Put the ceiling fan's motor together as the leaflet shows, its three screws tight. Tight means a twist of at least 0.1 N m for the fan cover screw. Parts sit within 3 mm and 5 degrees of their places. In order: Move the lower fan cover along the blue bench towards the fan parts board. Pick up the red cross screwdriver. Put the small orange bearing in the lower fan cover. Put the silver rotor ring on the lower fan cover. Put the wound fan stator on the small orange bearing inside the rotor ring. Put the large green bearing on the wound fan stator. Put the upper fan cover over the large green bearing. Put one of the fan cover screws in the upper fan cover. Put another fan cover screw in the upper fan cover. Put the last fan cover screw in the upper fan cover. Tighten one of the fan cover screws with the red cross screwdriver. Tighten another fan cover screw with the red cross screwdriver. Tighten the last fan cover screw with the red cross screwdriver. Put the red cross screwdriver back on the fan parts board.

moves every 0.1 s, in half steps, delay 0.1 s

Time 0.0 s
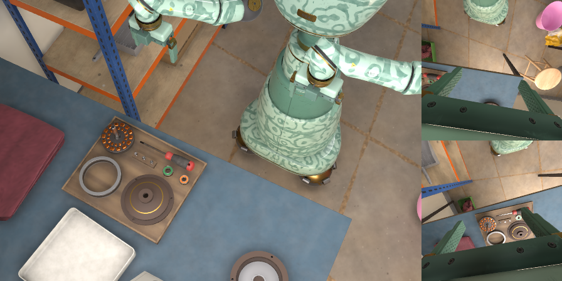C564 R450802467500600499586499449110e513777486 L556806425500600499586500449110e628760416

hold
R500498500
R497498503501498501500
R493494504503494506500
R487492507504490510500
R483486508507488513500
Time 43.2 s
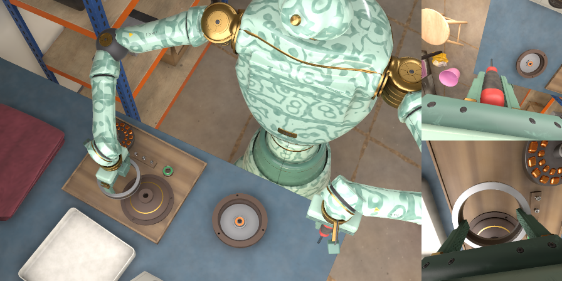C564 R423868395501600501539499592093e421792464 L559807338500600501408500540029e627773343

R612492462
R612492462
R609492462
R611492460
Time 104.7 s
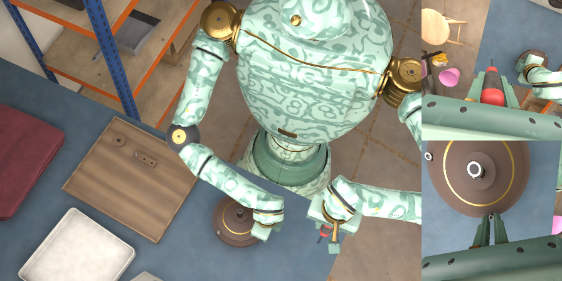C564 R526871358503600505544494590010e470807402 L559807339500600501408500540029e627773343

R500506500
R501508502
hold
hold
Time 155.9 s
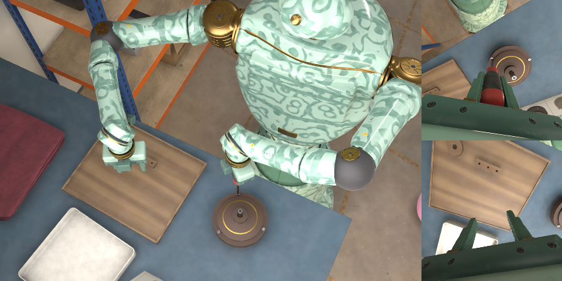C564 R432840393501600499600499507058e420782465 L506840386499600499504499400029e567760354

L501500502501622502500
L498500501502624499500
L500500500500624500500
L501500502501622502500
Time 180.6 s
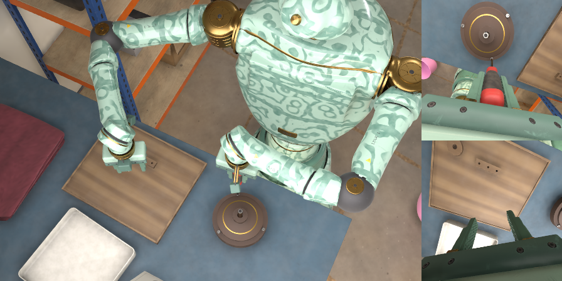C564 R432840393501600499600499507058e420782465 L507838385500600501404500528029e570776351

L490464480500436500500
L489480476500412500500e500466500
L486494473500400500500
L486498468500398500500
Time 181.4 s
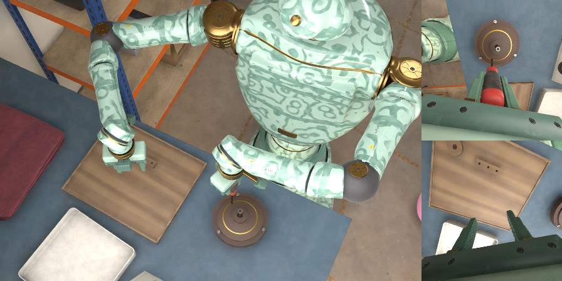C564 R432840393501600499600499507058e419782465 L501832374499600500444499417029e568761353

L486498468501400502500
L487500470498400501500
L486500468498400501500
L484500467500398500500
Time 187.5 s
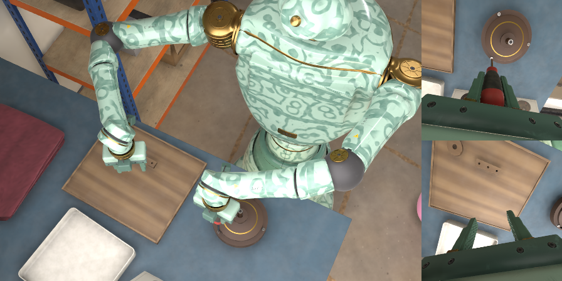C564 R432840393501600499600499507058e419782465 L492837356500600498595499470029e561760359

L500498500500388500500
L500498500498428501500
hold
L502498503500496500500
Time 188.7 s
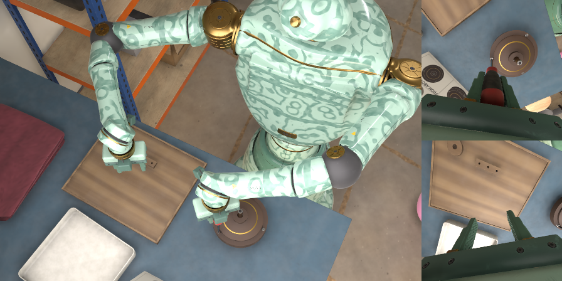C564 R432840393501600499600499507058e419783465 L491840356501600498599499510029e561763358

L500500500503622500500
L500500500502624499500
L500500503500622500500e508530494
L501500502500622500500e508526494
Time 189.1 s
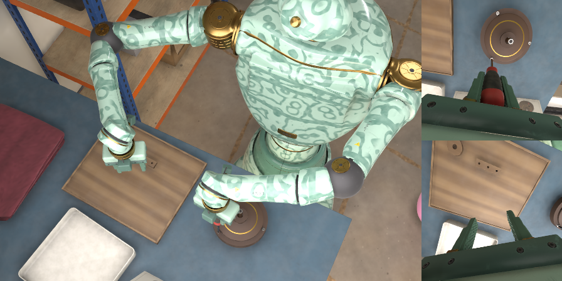C564 R432840393501600499600499507058e419782465 L491840356500600498570499429029e563770355

L501500502500622500500e506528495
L500502500502624499500
L500502500502624499500
L501502502501622502500
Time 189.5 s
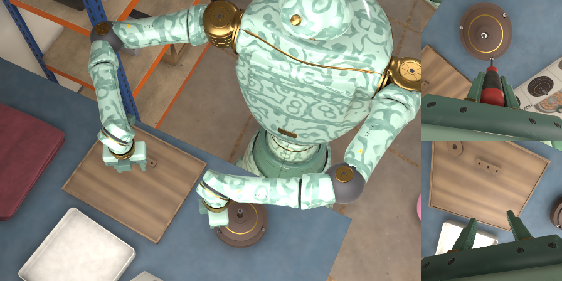C564 R432840393501600499600499507058e420782465 L492839356499600499488499401029e564776355

L501502502501622502500
L500502503500624500500
L500502503500624500500
L500502503500624500500
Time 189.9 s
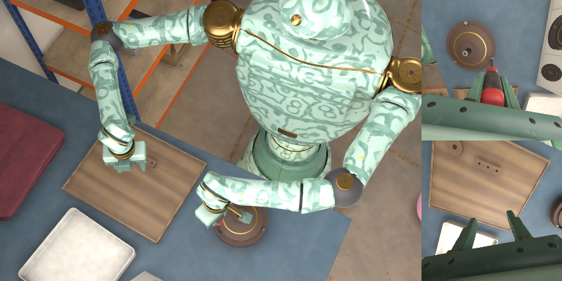C564 R432840393501600499600499507058e420782465 L492840356499600501415500447029e564783355

L501500502501622502500
L501500502501622502500
L501500502501624502500
L500500503500624500500
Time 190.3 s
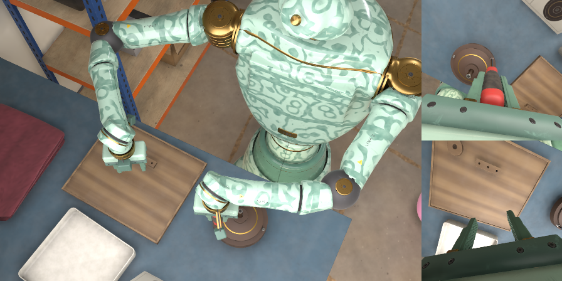C564 R432840393501600499600499507058e420782465 L493840356500600501406500533029e564788356

L501500502500622500500
L500500500500624500500
L500498500503614500500
L501492502
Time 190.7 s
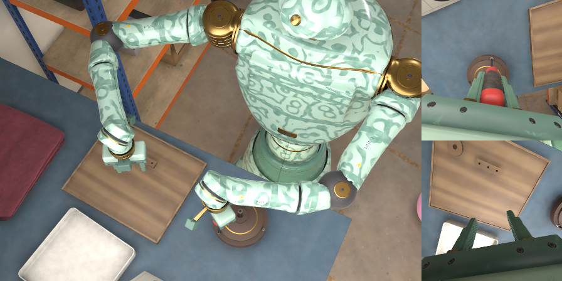C564 R432840393501600499600499507058e420782465 L492840355501600501467500594029e563793358

L501486502500498500500
L501486502500440500500
L501492502500400500500
L500498500500384500500
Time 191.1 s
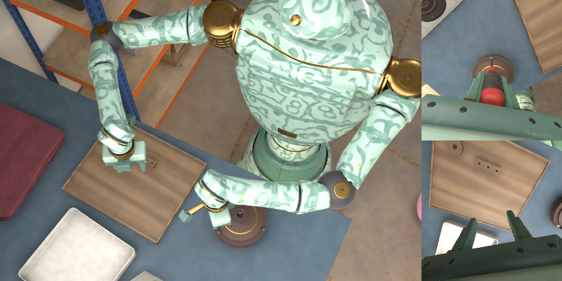C564 R432840393501600499600499507058e420782465 L493838356501600501456500590029e564790357

L500498500500380500500
L500498500500380500500
L501498502500380500500
L501498502500380500500
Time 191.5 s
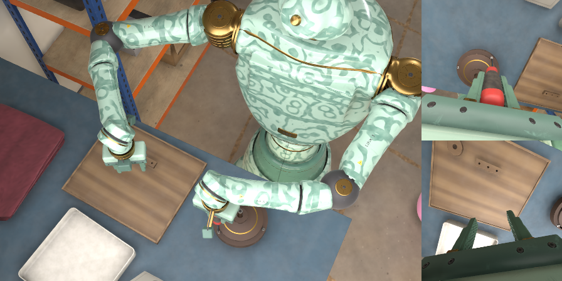C564 R432840393501600499600499507058e420782465 L493838356500600502401500513029e564785355

L500498500500380500500e502466493
L500498500500380500500
L500498500500380500500
L501498502500380500500
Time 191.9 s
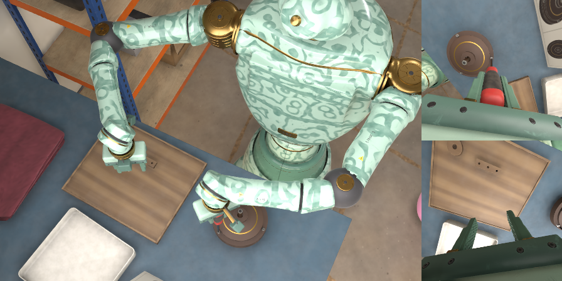C564 R432840393501600499600499507058e419782465 L492838356499600501420499441029e565778354

L501498502500380500500
L500498500500380500500
L500498500500378500500
L501498502500380500500
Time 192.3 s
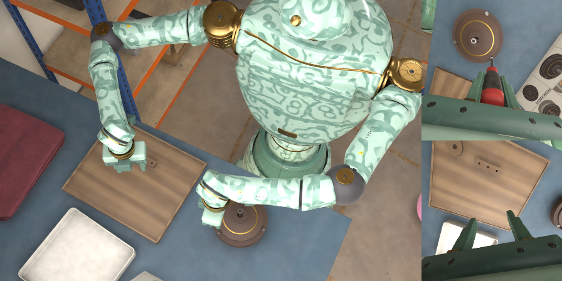C564 R432840393501600499600499507058e419782465 L492838356499600499506499400029e564772355

L501496502501380502500
L500496500501380502500e493462508
L502498499500380500500
L503498500500380500500
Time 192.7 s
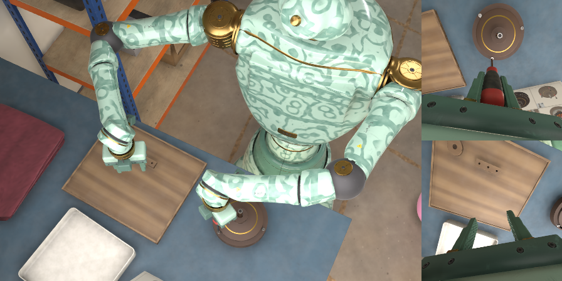C564 R432840393501600499600499507058e419782465 L491838356500600498580499441029e562765356

L501498502500380500500
L501498502500380500500
L501498502500388500500e492484509
L502496499500428500500e498496501
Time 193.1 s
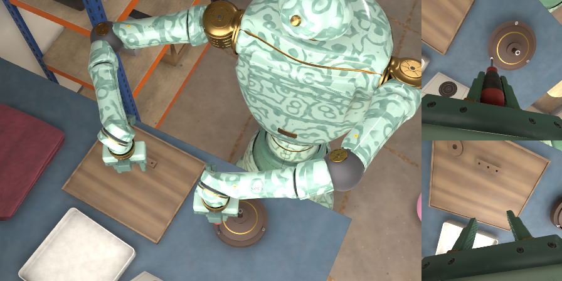C564 R432840393501600499600499507058e419782465 L491838356501600499599499512029e561760359

hold
hold
hold
hold
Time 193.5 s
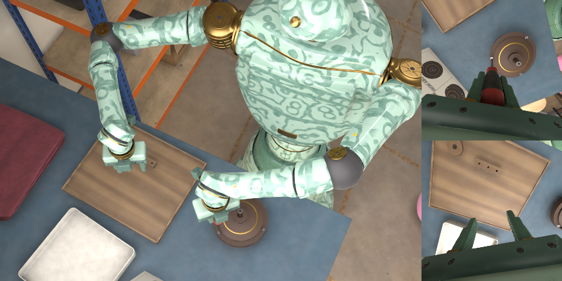C564 R432840393501600499600499507058e419783465 L492838355501600499594499533029e561760359

L502502499
L502510499
L500516500500508500500
L498512501500548500500
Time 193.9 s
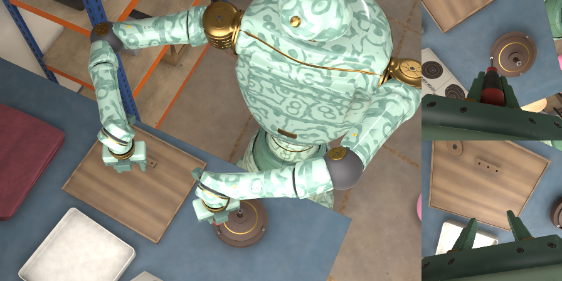C564 R432840393501600499600499507058e419783465 L492839355501600499595499533029e560762358

L500506500498594501500
L500502500498618501500
L500502500500624500500
L500502500500624500500e508530491
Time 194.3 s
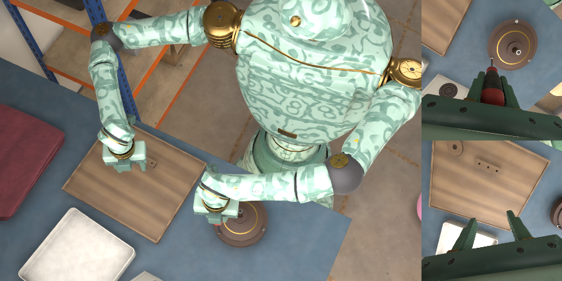C564 R432840393501600499600499507058e419783465 L491840356500600498594499467029e562768356

L500502500500624500500e510528493
L501502502500624500500e508530494
L500502500500624500500e506532495
L500502500500624500500
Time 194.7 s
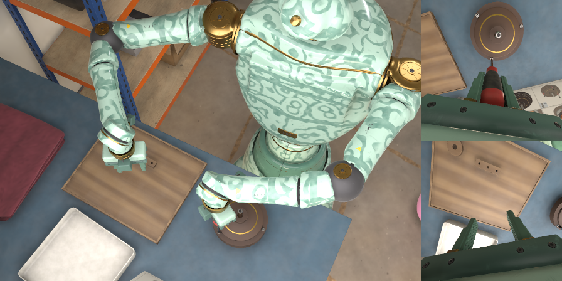C564 R432840393501600499600499507058e419782465 L491840356499600499533499406029e564774355

L501502502500624500500
L501502502500624500500
L501502502500624500500
L501502502500624500500
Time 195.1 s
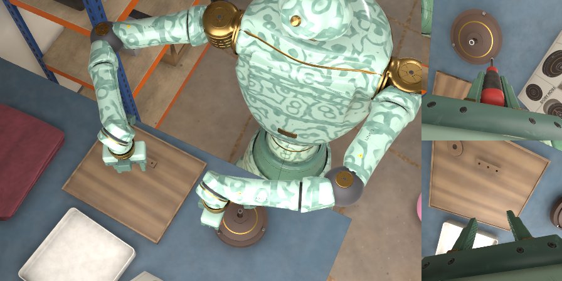C564 R432840393501600499600499507058e419782465 L492840357499600500438499422029e564780355

L500502500501624502500
L500502500500624500500
L500502500500624500500
L501502502500624500500
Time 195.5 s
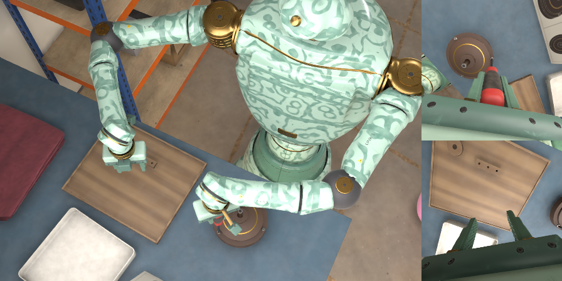C564 R432840393501600499600499507058e419782465 L492840356500600501401500489029e564786356

L503502500501624502500
L503502500501624502500
L500502500500624500500
L500502500500624500500
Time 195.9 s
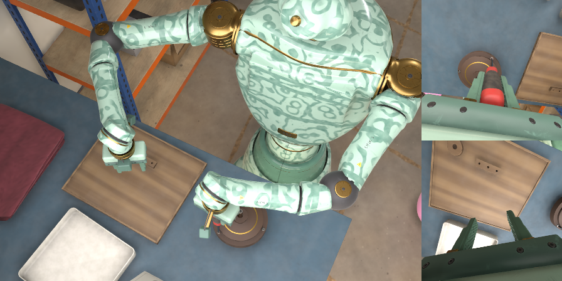C564 R432840393501600499600499507058e419782465 L493840356501600501437500578029e564791357

L500502500500614500500
L501494502
L501486502500502500500
L501486502500442500500
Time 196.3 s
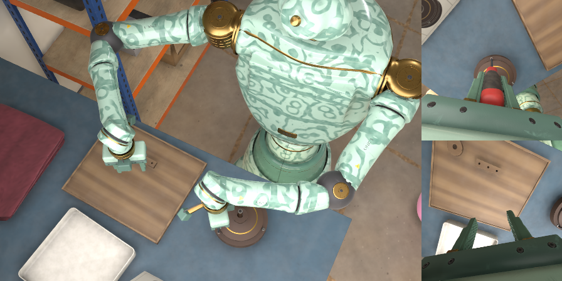C564 R432840393501600499600499507058e419782465 L492839355502600501481500598029e563793358

L501494502500402500500
L501498502498384501500
L501498502500380500500
L500498500500380500500
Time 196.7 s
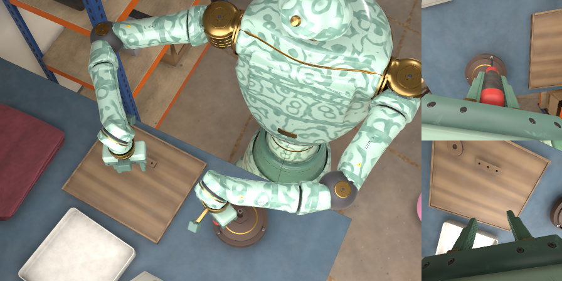C564 R432840393501600499600499507058e419782465 L493838356501600501423500563029e564788356

L500498500500380500500
L500498500500378500500
L500498500500380500500
L501498502500380500500
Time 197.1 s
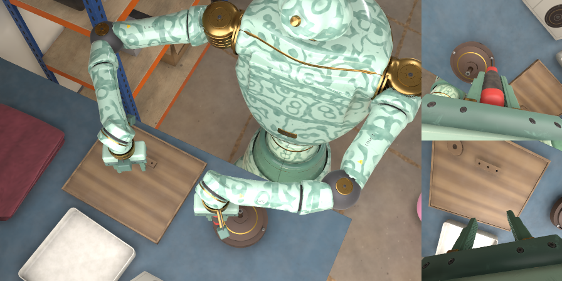C564 R432840393501600499600499507058e419782465 L493838356499600501402500480029e565783355

L501498502500380500500e502466496
L501498502500380500500
L500498500500380500500
L500498500500380500500
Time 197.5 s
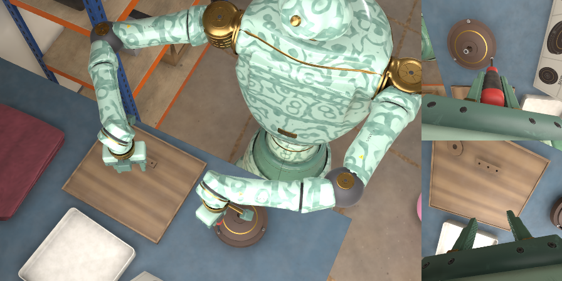C564 R432840393501600499600499507058e419782465 L492838357499600500462499407029e565776354

L500496500500380500500
L501498502500380500500
L503498500500378500500
L502498499500378500500
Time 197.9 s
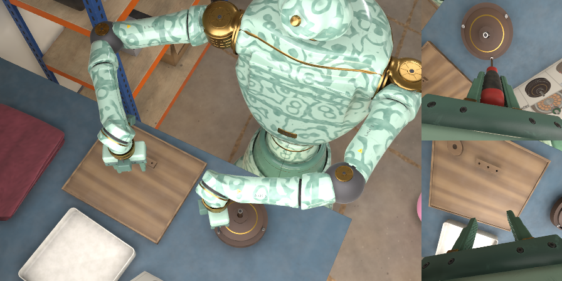C564 R432840393501600499600499507058e419782465 L492838356499600499537499407029e564770355

L502496499500380500500e492462509
L500498500500380500500
L501498502498388501500
L501498502498428501500
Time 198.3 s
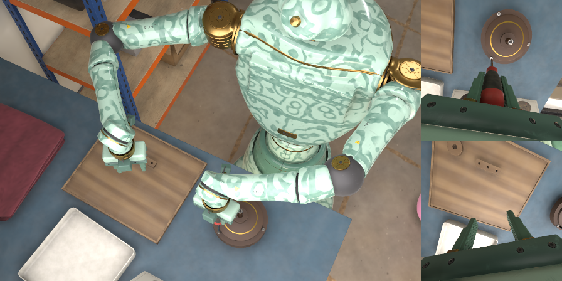C564 R432840393501600499600499507058e419782465 L491838356501600499595499469029e562763357

hold
L501498502501496502500
hold
L500500500500500500500
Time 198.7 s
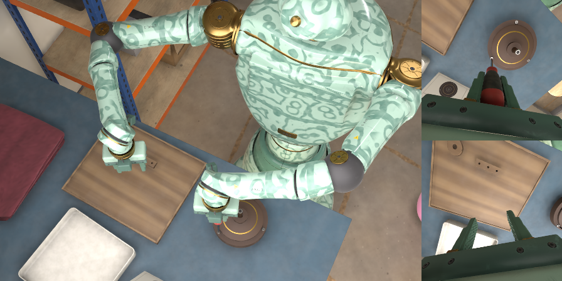C564 R432840393501600499600499507058e419782465 L491838356500600498600500490029e562762357

hold
L501498502
L501498502500492500500
L503498500500452500500
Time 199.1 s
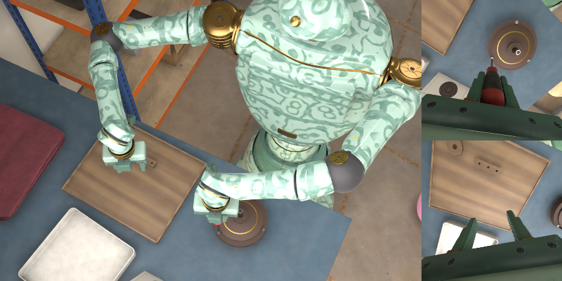C564 R432840393501600499600499507058e419782465 L491838356500600498600500491029e562762357

L501498502500416500500
L500498500500434500500
L500498500500472500500
hold
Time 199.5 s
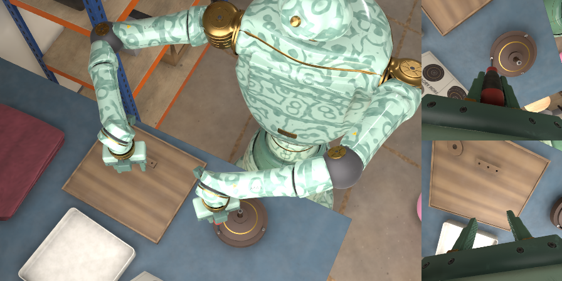C564 R432840393501600499600499507058e419782465 L492838355501600499594499533029e560760359

hold
L500506500
L500514500500508500500
L500512500500550500500
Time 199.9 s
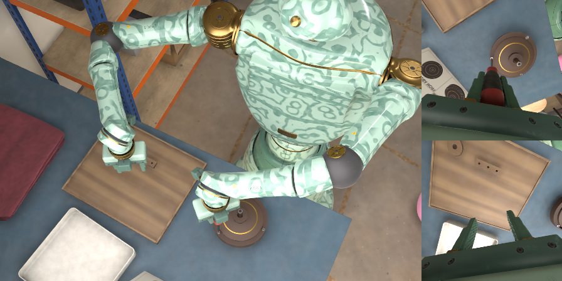C564 R432840393501600499600499507058e419782465 L491840355501600499595499532029e560761359

L501504502500596500500
L500502500500618500500
L502502499500624500500
L502502499500624500500
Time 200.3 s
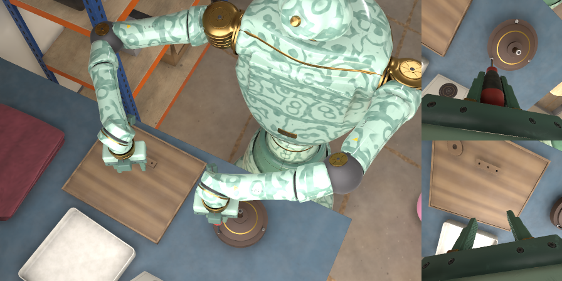C564 R432840393501600499600499507058e419782465 L491840356500600498595499467029e562767356

L500502500500624500500
L500502500500624500500
L500502500500624500500
L500502500500624500500
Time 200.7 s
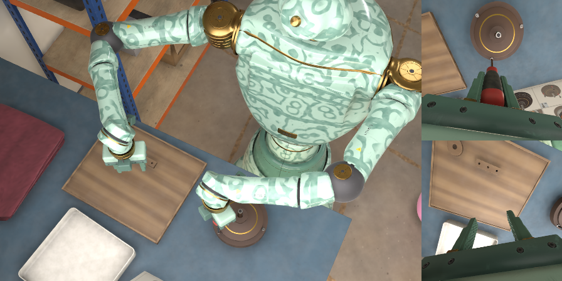C564 R432840393501600499600499507058e419782465 L491840356499600499533499405029e564774355

L500502500500624500500e504526499
L500502500500624500500e504524499
L500502500500624500500e503528500
L500502500500624500500e504530502
